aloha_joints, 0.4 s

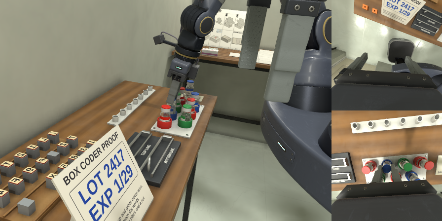R joints -27 36 -25 123 -34 17 50, 413 -182 71, 20 -5 -98, -23 -97 0, 24. L joints -19 -5 -19 113 -23 74 7, 329 292 283, 0 0 -100, 0 -100 0, 110. Torso joints 530. Camera 425 597 353, 0 -92 -38, -100 -4 9
[-0.334, -0.095, -0.334, 1.965, -0.399, 1.290, 0.117, 1.00, -0.470, 0.621, -0.442, 2.153, -0.586, 0.301, 0.875, 0.22, 0.530]

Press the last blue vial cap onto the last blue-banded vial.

[-0.334, -0.095, -0.335, 1.966, -0.399, 1.289, 0.117, 1.00, -0.474, 0.632, -0.446, 2.154, -0.586, 0.291, 0.881, 0.15, 0.530]
